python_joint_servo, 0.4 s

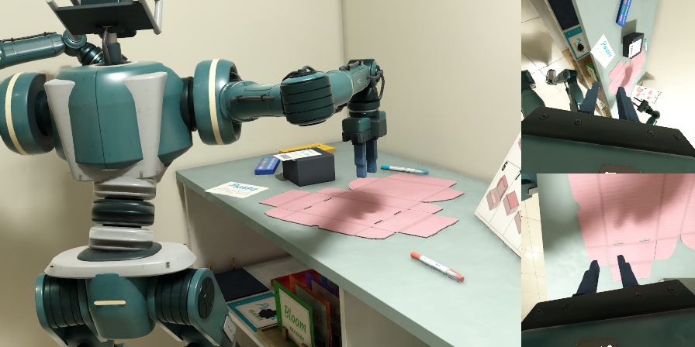R joints 83 147 -81 131 98 -89 -74, 89 -515 932, 1 0 -100, 86 -52 1, 34. L joints 120 52 -104 108 139 -59 47, 424 85 1084, 1 -71 -71, 0 -71 71, 32. Torso joints 330. Base. Camera -1455 -497 1338, 96 13 -25, 12 -99 -8
right.servo_j([1.441, 2.562, -1.417, 2.284, 1.707, -1.556, -1.296])
right.gripper.move(0.034)
left.servo_j([2.086, 0.912, -1.807, 1.877, 2.419, -1.024, 0.821])
left.gripper.move(0.032)
torso.move(0.330)
base.move(0.000, 0.000, 0.000)

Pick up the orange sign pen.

right.servo_j([1.441, 2.561, -1.417, 2.284, 1.707, -1.557, -1.298])
left.servo_j([2.086, 0.912, -1.807, 1.878, 2.418, -1.023, 0.822])
base.move(0.015, 0.011, -0.238)
